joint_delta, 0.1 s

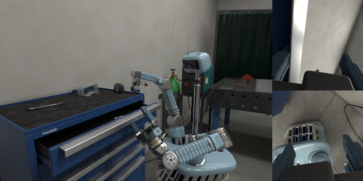R joints -22 8 2 73 -19 106 19, 424 -202 839, 0 0 -100, 0 -100 0, 94. L joints 84 37 72 79 88 75 -28, 526 488 945, 48 -49 73, -51 52 68, 94. Torso joints 179. Camera 624 1164 1190, -14 -97 -19, -99 15 -2

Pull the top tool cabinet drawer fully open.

L522499502495498516517500
